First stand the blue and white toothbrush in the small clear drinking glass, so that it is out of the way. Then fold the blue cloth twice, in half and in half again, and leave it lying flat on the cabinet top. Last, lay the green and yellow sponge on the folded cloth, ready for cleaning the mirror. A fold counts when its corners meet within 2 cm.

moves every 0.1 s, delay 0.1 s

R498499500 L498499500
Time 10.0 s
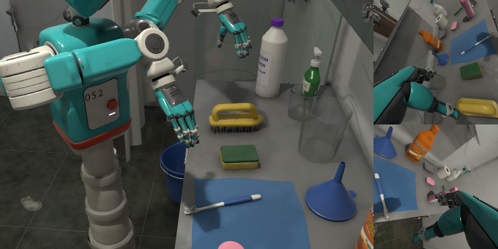C535 R499605389500600500565500424063t510492581i514569582m503570583r492570580l481569568e438572379 L528597464500600500435500576063t510508581i514431582m503430583r492430580l481431568e489576521

R498502500 L498502500
R498508500e502511499 L498508500e503509499
R498516500e503520498 L499515500e503519499
R499522500e503525498 L499522500e503524499
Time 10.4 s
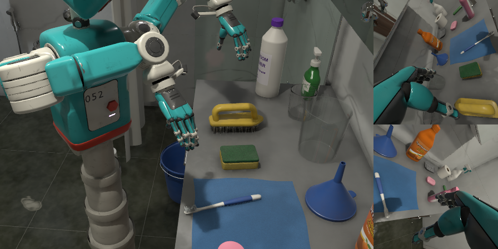C535 R498607389500600500565500424063t510492581i514569582m503570583r492570580l481569568e438574379 L528599464500600500435500576063t510508581i514431582m503430583r492430580l481431568e489577521

R499526500e503526498 L499525500e501524499
R498525500e503526498 L498524500e501523499
R498523500e502525498 L498523501e501523499
R498520501e502523498 L498521501e502522499
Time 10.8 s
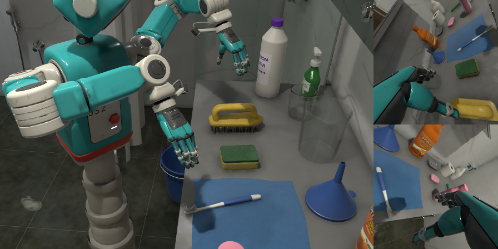C535 R499618389500600500565500424063t510492581i514569582m503570583r492570580l481569568e439585378 L528610464500600500435500576063t510508581i514431582m503430583r492430580l481431568e489587521

R498518501e502521499 L498518500e502520498
R498519500e502522499 L498519500e502521498
R498521500e502524498 L498521501e502522498
R498519500e502522498 L498519501e502521499
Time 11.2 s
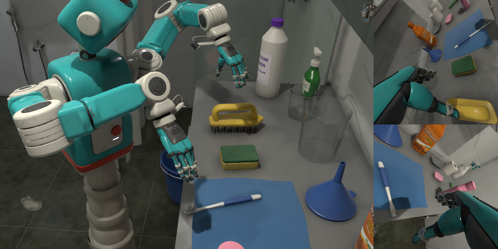C535 R499627389500600500565500424063t510492581i514569582m503570583r492570580l481569568e440594377 L528619464500600500435500576063t510508581i514431582m503430583r492430580l481431568e489597521

R498513500e502518499 L498513501e502518498
R498505501e502512500 L498506501e503513497
hold
hold
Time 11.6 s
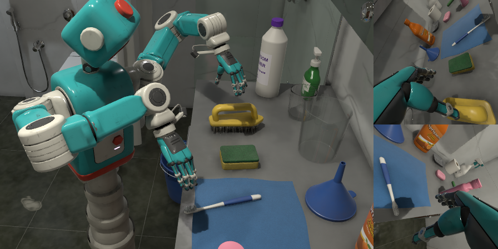C535 R498631389500600500565500424063t510492581i514569582m503570583r492570580l481569568e440602376 L528623464500600500435500576063t510508581i514431582m503430583r492430580l481431568e489604520

hold
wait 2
Lm500503500r500501500
Li498500500m500519497r500512501l500504502
Lt500501499i497500499m501535484r500532493l502522504
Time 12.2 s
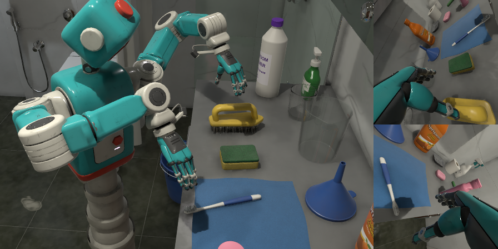C535 R498631389500600500565500424063t510492581i514569582m503570583r492570580l481569568e440602376 L528623464500600500435500576063t510508581i514431582m503431583r492430580l481431568e489605520

Li497500498m501534474r501541474l504539493
Lt500501498m500520471r502529466l505537473
Lt500500499m500508482l504519469
Li499499499m501502492r500501487
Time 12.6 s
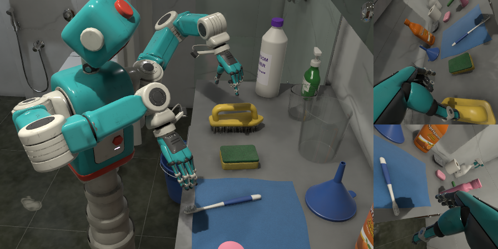C535 R498631389500600500565500424063t510492581i514569582m503570583r492570580l481569568e440602376 L528623464500600500435500576048t510508580i511432581m503469558r493472557l485471561e489605520

Lm501501497r500500496l500500494
R498500500 L498500499t500498499i500502498r500500497l500500498
R496501497500503499500 L499503491500503499500t500491495i500511492m500500499
R493502494501506498500 L500506481501507498500t500489493i500511493
